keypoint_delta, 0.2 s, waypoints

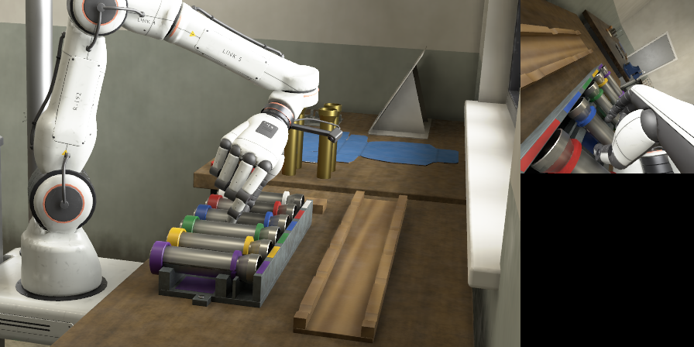R -21 441 1544, -37 93 -7, -21 -16 -97, 33, tips 21 29 177, 22 105 178, 9 62 106, -14 57 94, -30 55 84. Camera 495, 1 23 97, 100 -5 0

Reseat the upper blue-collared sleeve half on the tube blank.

R500500500498499492502501507t501506500i500496500m500500500r500500499l500500500
